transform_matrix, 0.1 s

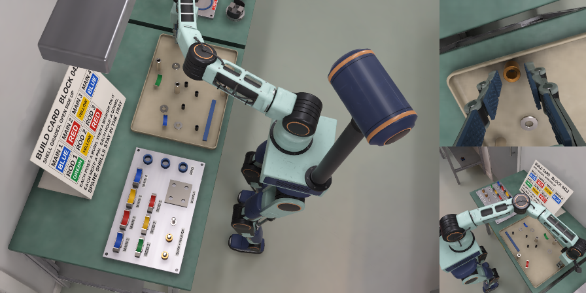R 506 -398 42, 0 0 -100, -100 1 0, 38. Base. Camera 256 789 1641, 0 -43 -90, -97 -21 10
matrix: -0.014 -1.000 0.002 0.506 -1.000 0.014 0.002 -0.398 -0.002 -0.002 -1.000 0.042; gripper: 0.038
base: 0.000 0.000 0.000

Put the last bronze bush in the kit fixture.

matrix: -0.014 -1.000 0.002 0.506 -1.000 0.014 0.001 -0.398 -0.001 -0.002 -1.000 0.037
